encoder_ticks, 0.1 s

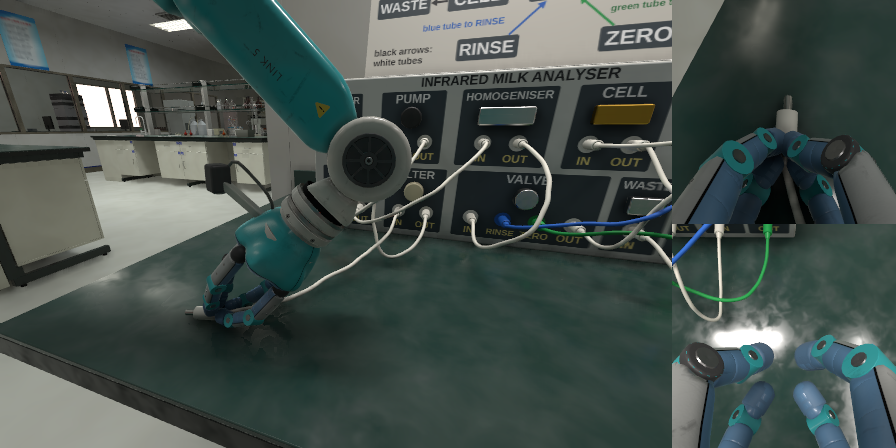R joints 78 102 -58 131 -97 69 9, 449 -369 225, 57 0 -82, -57 -71 -40, 22, tips 0 -18 123, 18 0 123, 0 18 123, -18 0 123. L joints 108 29 -120 101 -70 89 143, 366 228 19, -23 67 -71, 51 70 50, 2, tips 0 6 123, 7 0 126, 0 -10 122, -12 0 123. Torso joints 345. Base. Head 19 19. Camera 166 30 197, 89 31 -32, 32 -95 0
2938,3203,1391,3535,948,2831,2156,22,0,-18,123,18,0,123,0,18,123,-18,0,123,3272,2373,686,3196,1256,3058,3675,2,0,6,123,7,0,126,0,-10,122,-12,0,123,345,0,0,2048,2264,2263

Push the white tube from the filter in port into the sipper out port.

2939,3202,1392,3535,949,2832,2156,23,0,-18,123,18,0,123,0,18,123,-18,0,123,3270,2374,685,3196,1253,3055,3675,0,0,-1,120,-4,0,118,0,-3,119,-3,0,118,344,0,0,2048,2264,2264
